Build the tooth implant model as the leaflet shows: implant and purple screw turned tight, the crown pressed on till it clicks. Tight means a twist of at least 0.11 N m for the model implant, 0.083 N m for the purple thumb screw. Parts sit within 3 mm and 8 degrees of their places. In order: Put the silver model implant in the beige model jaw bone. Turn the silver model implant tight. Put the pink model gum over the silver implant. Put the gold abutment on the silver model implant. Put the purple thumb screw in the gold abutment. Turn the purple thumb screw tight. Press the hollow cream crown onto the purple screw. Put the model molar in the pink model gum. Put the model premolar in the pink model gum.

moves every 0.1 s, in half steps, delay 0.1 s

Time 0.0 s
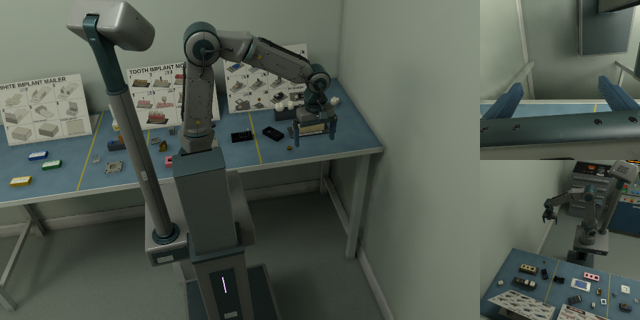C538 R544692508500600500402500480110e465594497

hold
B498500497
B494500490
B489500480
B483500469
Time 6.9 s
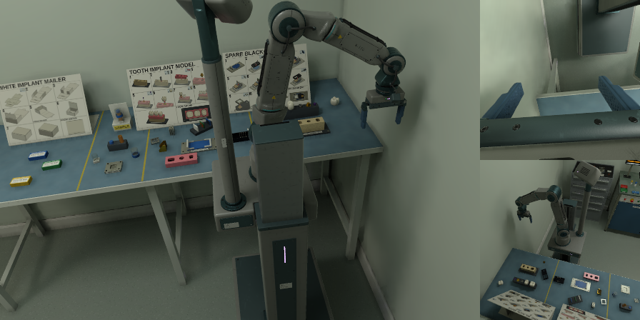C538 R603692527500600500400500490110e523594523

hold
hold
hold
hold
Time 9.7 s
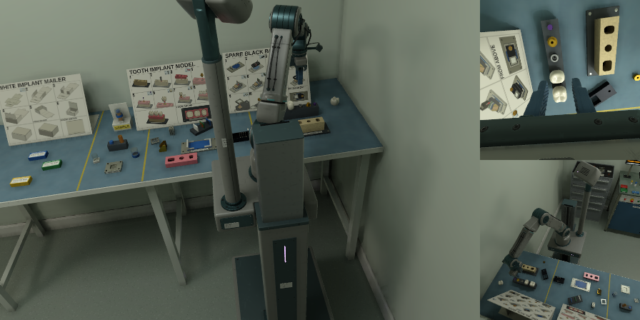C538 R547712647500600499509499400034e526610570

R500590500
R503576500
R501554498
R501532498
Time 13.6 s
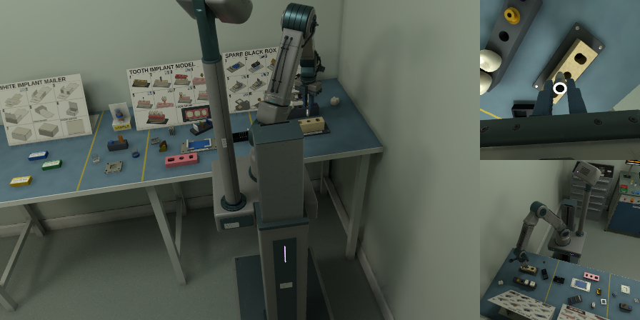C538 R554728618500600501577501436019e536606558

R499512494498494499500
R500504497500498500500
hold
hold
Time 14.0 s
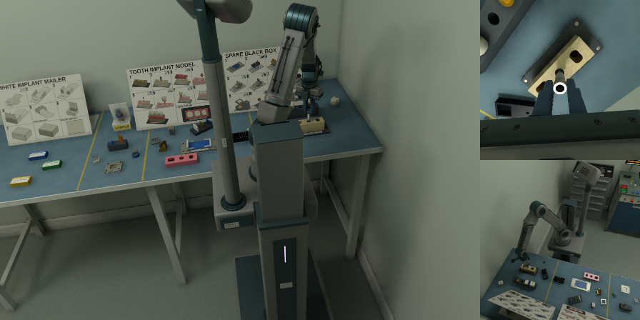C538 R554731615500600500582500443019e537607557

R498504503
R498508503
R499520502
R500530500
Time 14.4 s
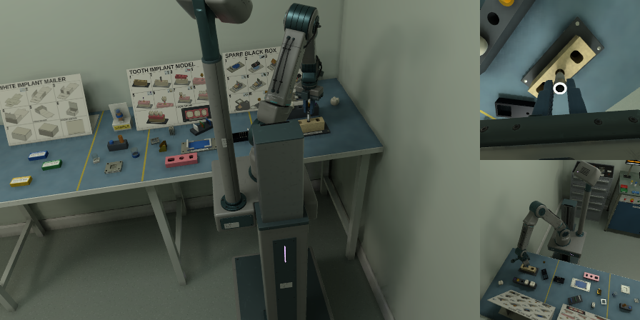C538 R554732616500600500582500443019e538607558

R500532500
R500526500
R500520500
R500514500
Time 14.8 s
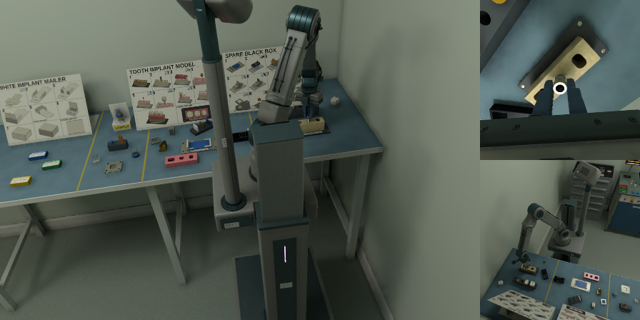C538 R554738616500600500582500442019e540610562

R500508500
R500504500500508500500
R499504502500546500500
R499504502500588500500
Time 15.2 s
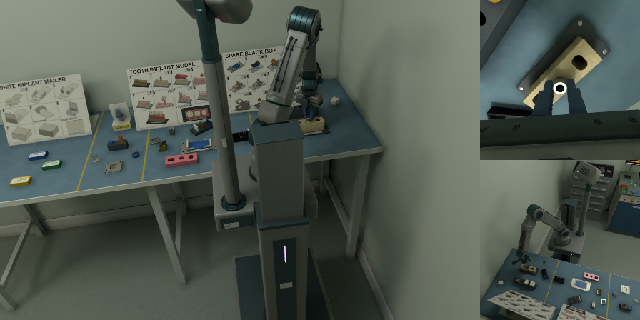C538 R554740616500600500581500441019e540611563

R499504502500608500500
R499504502501612498500
R499504502501612498500
R499504502502612501500
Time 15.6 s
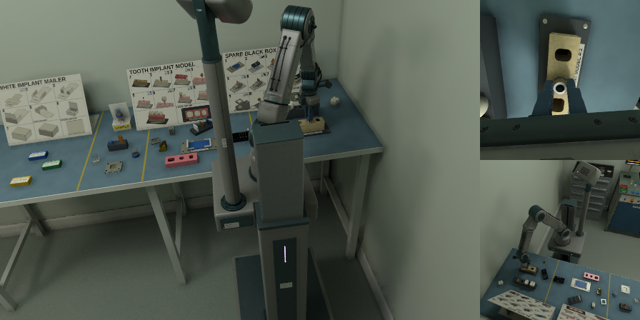C538 R554740616500600500520500402019e534610566

R499504502502612501500
R498504503500610500500e462504523
R498504503500612500500
R498504503500612500500
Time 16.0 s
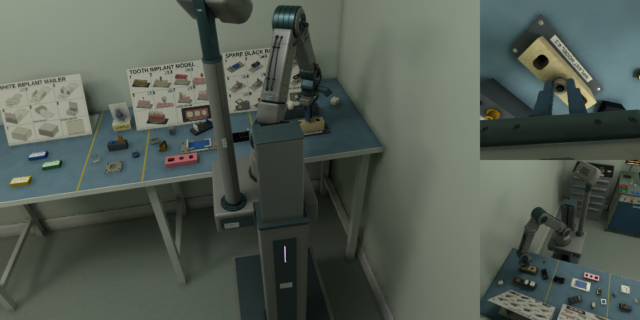C538 R554740615500600500441500419019e527610569

R498504503502612501500
R498504503502612501500
R498504503500612500500
R498504503500612500500
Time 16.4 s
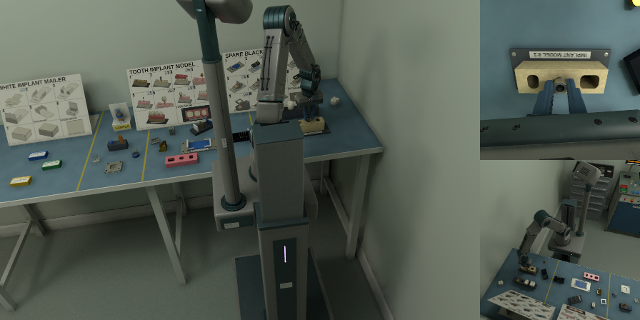C538 R554740615500600500401500490019e520611573

R498504503502612501500e462512523
R498504503502612501500
R498504503500610500500
R498504503499610502500
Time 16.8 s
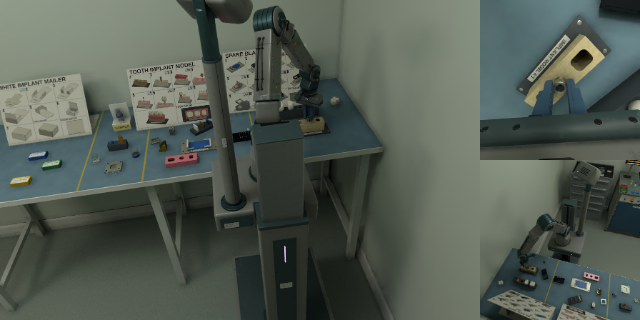C538 R554740615500600500426500567019e512613577

R498504503502612501500
R498504503502612501500
R498504503499612502500
R498504503499612502500
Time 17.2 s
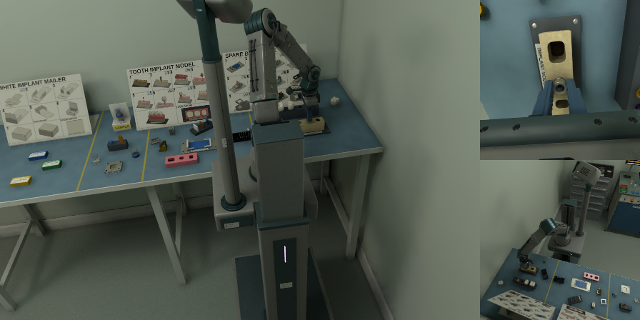C538 R554740615500600500499500600019e504616581

R498504503500612500500
R498504503500612500500e458530525
R498504503500612500500
R498504503500612500500
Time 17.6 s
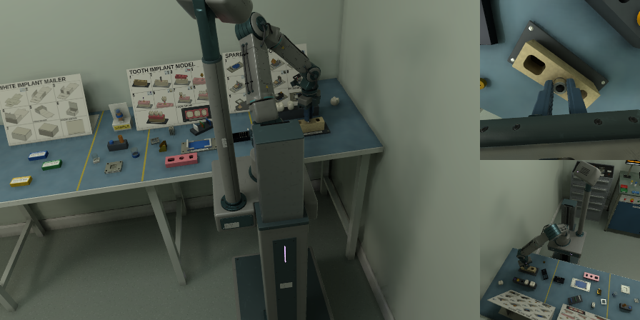C538 R554740615500600500574500567019e496621586

R498504503502612501500
R498504503502612501500
R496504505499612502500e463540525
R495504504499610502500
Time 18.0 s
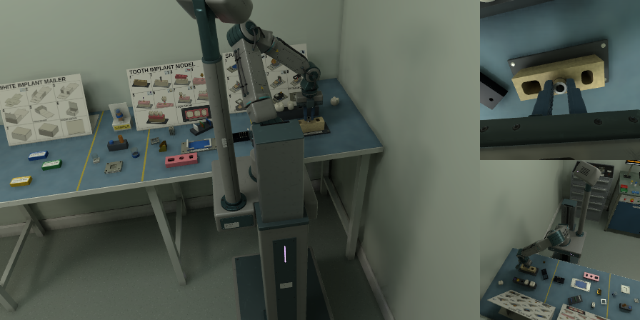C538 R555740615500600500599500490019e488627590

R495504504500610503500
R495504504500604503500
R496504505500566500500
R496504505500524500500
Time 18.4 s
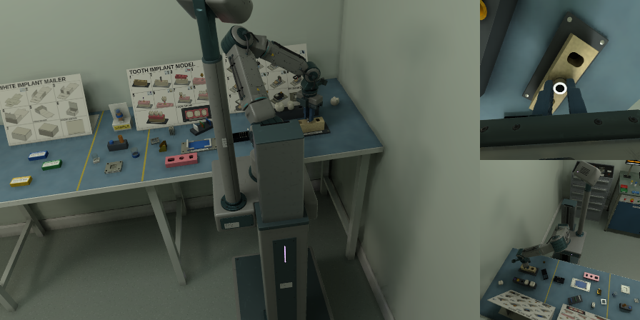C538 R555741615500600500561500421019e482635594

hold
hold
R499500502500500500500
hold
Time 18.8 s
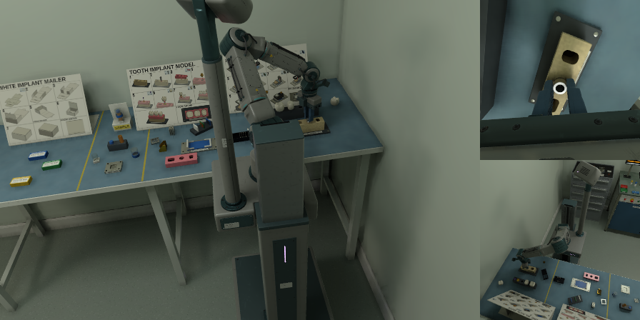C538 R555741615501600500553499415019e481636595

hold
R499500502
R500500500
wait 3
R500500500500500500515
R500500500500500500510
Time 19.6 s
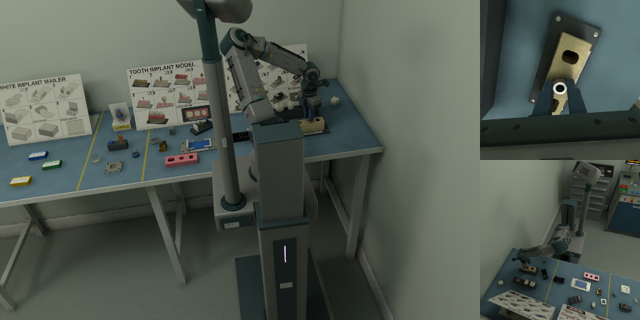C538 R555741615501600500553499415019e481636594

hold
hold
hold
R499502502502472501500
R495504504502426501500
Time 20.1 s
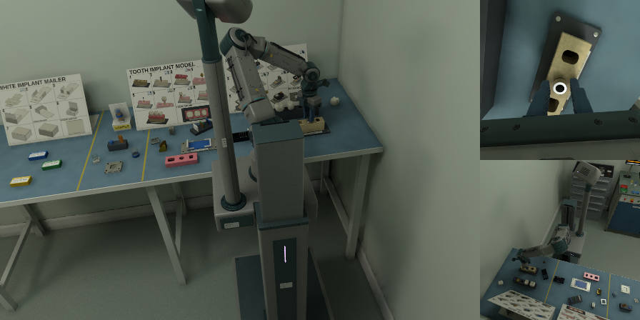C538 R555741615501600500553499415029e481636594

R496502502500398500500
R499500502500392500500
R500500500500392500500e531470483
R501498498501390498500
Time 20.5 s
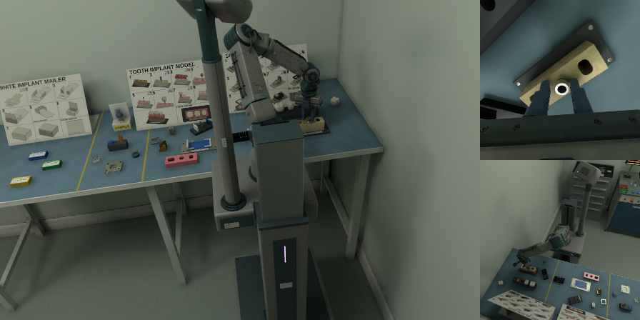C538 R554741616500600500594500466029e487629591

R500498500501390498500
R500498500500392500500
R500500500500392500500e534476483
R500500500502390501500
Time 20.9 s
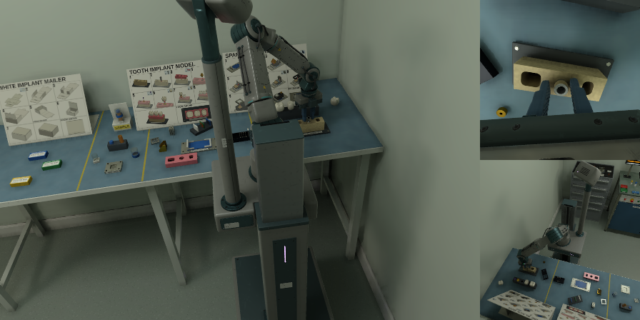C538 R554741616500600500589500546029e494623587

R500500500500390500500
R503498500500392500500
R500498500500392500500
R500500500500392500500
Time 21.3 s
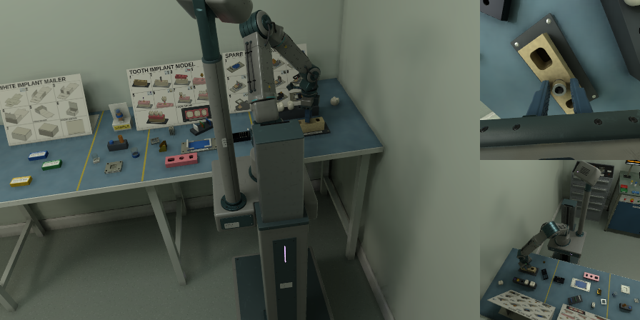C538 R554741616500600500526500597029e502617583

R501500498500392500500
R500500500500392500500
R498500499500390500500
R500498500500390500500e532490482
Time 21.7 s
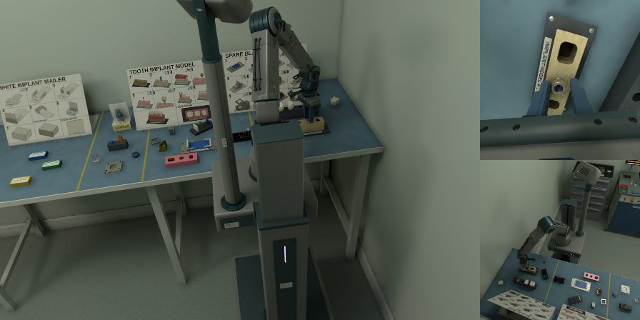C538 R554741616500600500447500585029e511614579

R501498498500392500500
R500500500500392500500
R500500500500392500500
R501500498500392500500
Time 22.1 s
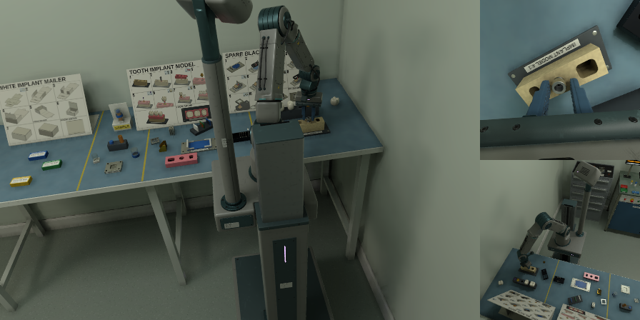C538 R554741616500600500402500517029e518612575

R501500498500392500500
R500500500500392500500
R500498500500392500500
R500498500500390500500e527498485
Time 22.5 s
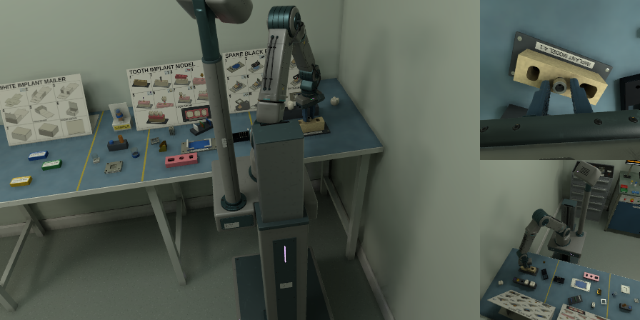C538 R554741616500600500420500440029e526611571

R501500498500390500500
R500502500500392500500
R500500500500392500500
R500500500500392500500
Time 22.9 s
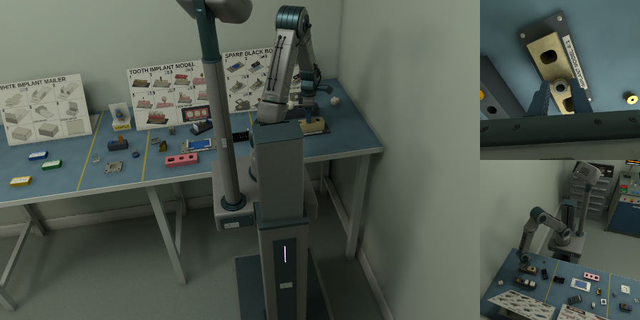C538 R554741616500600500491500400029e532610568

R501500498500420500500
R501500498500464500500
hold
R499500502500502500483
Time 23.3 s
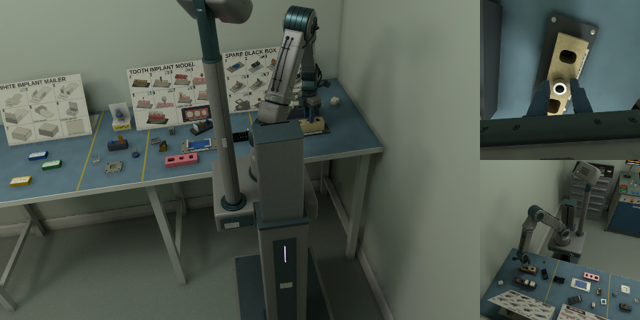C538 R554741616500600500546500411029e537611565

hold
hold
R500500500500500500500
hold
R500500500500500500490
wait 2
R500500500500546500500
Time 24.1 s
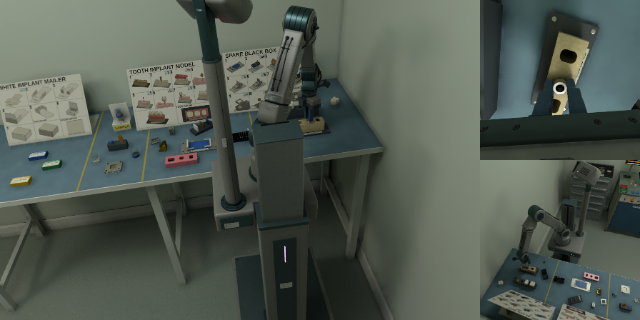C538 R554741616500600500546500411019e537611565

R500500500500592500500
R500500500500608500500
R500500500500608500500
R500500500500608500500e464500520
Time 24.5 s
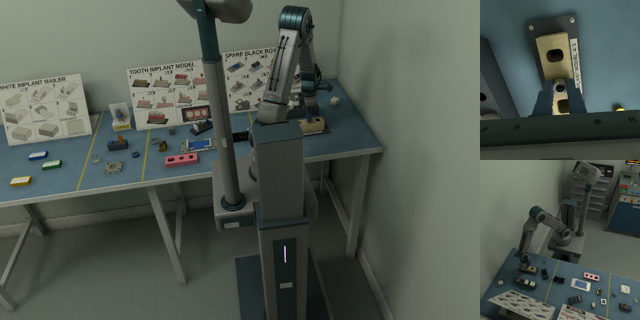C538 R554741616500600500493500400019e533610567

R500500500502610501500
R500500500500610500500
R500500500500608500500
R500500500500608500500
